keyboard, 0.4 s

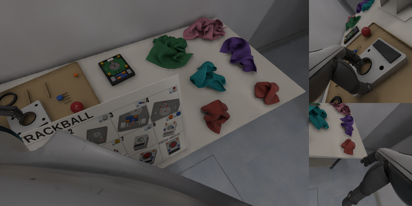R 499 380 105, 0 100 0, 34 0 94, 96, tips 15 -12 123, 21 106 124, 4 106 125. L -549 519 210, 10 99 9, -74 13 -66, 52, tips 15 -13 124, 24 -81 125, 6 -80 125. Base. Head 20 60. Camera 569, 0 87 50, 100 0 0

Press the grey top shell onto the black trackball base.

L> f7 s3 j1
